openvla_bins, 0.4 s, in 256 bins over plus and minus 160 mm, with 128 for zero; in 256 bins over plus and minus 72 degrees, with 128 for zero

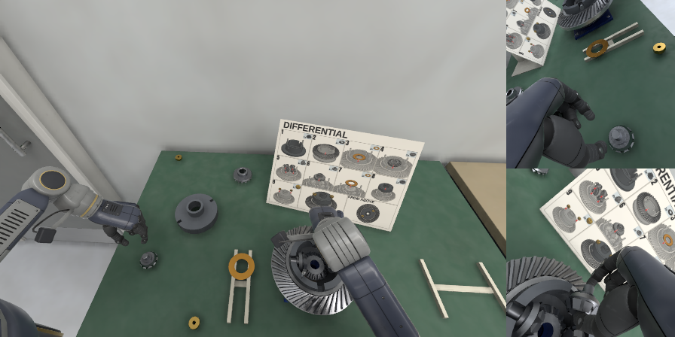R 169 177 605, 18 67 72, 6 -74 67, 22, tips 15 21 124, 16 71 125, 7 45 62, -10 43 56, -22 42 50. L -319 195 624, 2 76 64, -99 9 -8, 18, tips 15 -24 125, 15 -70 125, 6 -43 74, -10 -40 66, -21 -39 60. Base. Camera 710, 0 -67 -74

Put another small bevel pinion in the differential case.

127 132 134 129 129 129 20 128 127 128 127 129 129 128 128 128 128 128 128 128 128 128 128 128 128 128 128 128 48 128 128 128 128 128 128 128 128 128 128 128 128 128 128 128 128 128 128
